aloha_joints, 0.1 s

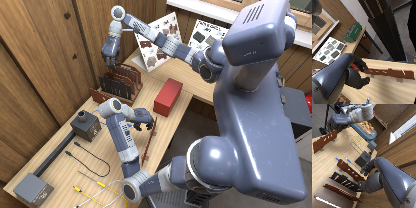R joints 41 75 -48 58 90 -105 -70, 552 -270 1142, 0 0 -100, 8 100 0, 22, tips 15 28 124, 24 65 126, 6 65 125, -10 40 67, -22 39 60. L joints 6 40 -45 91 78 -115 -78, 315 -18 1029, -6 -8 -100, 84 54 -9, 22, tips 15 -28 125, 24 -65 125, 6 -65 125, -10 -40 66, -21 -39 60. Torso joints 690. Base. Camera 210 400 1793, 9 -60 -80, -97 -25 8
[0.104, 0.695, -0.783, 1.588, 1.367, -2.012, -1.369, 0.23, 0.015, -0.028, 0.125, 0.024, -0.065, 0.125, 0.006, -0.065, 0.125, -0.010, -0.040, 0.066, -0.021, -0.039, 0.060, 0.722, 1.306, -0.845, 1.008, 1.576, -1.826, -1.221, 0.23, 0.015, 0.028, 0.124, 0.024, 0.065, 0.126, 0.006, 0.065, 0.125, -0.010, 0.040, 0.067, -0.022, 0.039, 0.060, 0.690, 0.000, 0.000, 0.000]

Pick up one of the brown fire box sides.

[0.097, 0.791, -0.954, 1.538, 1.453, -2.009, -1.505, 0.23, 0.015, -0.028, 0.125, 0.024, -0.065, 0.125, 0.006, -0.065, 0.125, -0.010, -0.040, 0.066, -0.021, -0.039, 0.060, 0.721, 1.308, -0.844, 1.008, 1.577, -1.827, -1.220, 0.24, 0.015, 0.029, 0.125, 0.024, 0.066, 0.126, 0.006, 0.065, 0.126, -0.010, 0.040, 0.067, -0.021, 0.039, 0.060, 0.689, 0.000, 0.000, 0.000]
